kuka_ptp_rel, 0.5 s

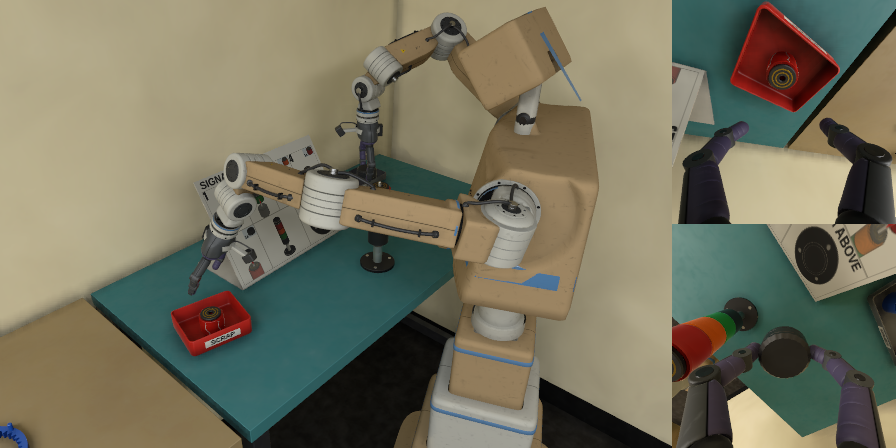R joints 132 21 -125 98 -67 35 -137, 410 -218 225, 1 0 -100, 49 -87 0, 50, tips 0 -33 146, 0 34 146. L joints 102 16 -110 47 -63 5 34, 634 272 154, 43 0 -90, 1 100 0, 80, tips 0 49 146, 0 -48 146. Torso joints 557. Base. Camera 21 1102 871, 29 -81 -51, -94 -33 -1

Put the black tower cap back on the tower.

R: PTP_REL {A1 12.53, A2 -8.44, A3 -3.45, A4 1.97, A5 9.70, A6 12.30, A7 -30.89}
R: GRIP(35.1)
L: PTP_REL {A1 -0.14, A2 -0.01, A3 -0.03, A4 -0.06, A5 0.12, A6 -0.02, A7 -0.02}
L: GRIP(80.4)
SET_torso({t1 1.0})
